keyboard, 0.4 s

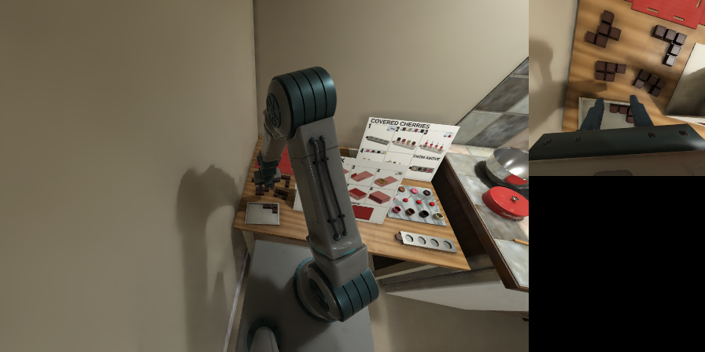R 9 707 449, -2 100 8, 99 1 17, 42. Base. Head 8 54. Camera 815, 0 81 59, 100 0 0

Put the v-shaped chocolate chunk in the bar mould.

> d2 r2 w16 k1 e16
